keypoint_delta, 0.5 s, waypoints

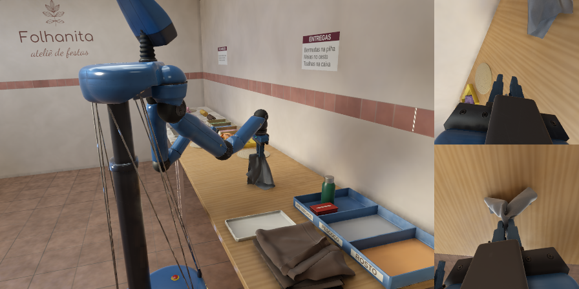R 220 532 1633, 1 99 16, 35 15 -92, 10. L 18 522 1834, 73 65 22, -48 72 -50, 18. Base. Camera 720, -1 28 96, 100 4 0

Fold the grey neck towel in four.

R490482476511497512520496527 L500500500 B500500500
